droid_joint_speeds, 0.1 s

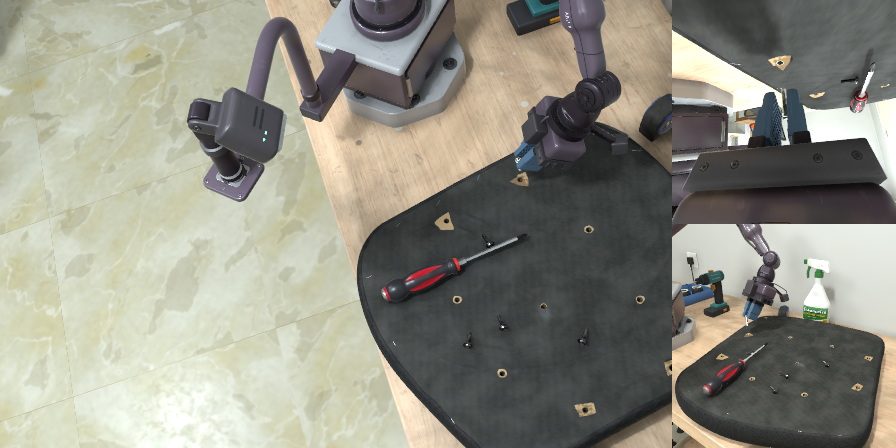R joints -16 50 -40 104 8 55 123, 322 -148 1009, -43 -27 -86, 55 -83 -1, 11. Camera 595 -813 2228, -36 32 -88, 86 48 -18

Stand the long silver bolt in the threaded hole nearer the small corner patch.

[0.01, 0.33, 0.06, -0.17, 0.02, 0.01, 0.13, 1.00]
